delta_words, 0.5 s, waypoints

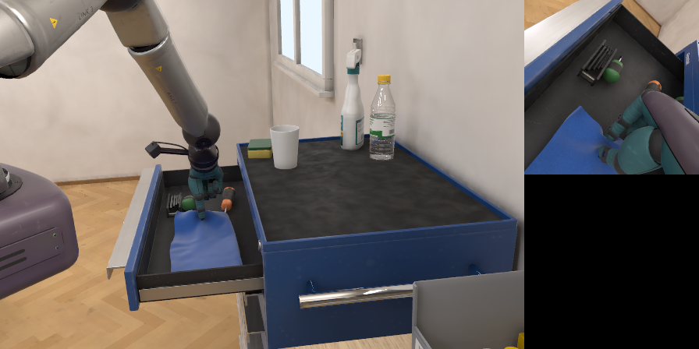R -160 438 1050, 0 100 -9, -13 9 99, 0, tips 14 34 125, 17 52 126, 7 45 63, -10 43 56, -22 42 51. Camera 445, -1 32 95, 100 4 0

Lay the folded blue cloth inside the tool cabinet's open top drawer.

R left 1 down 19 away 13 tipaway 0t502517494i503483493m500500500r500500500l501499501
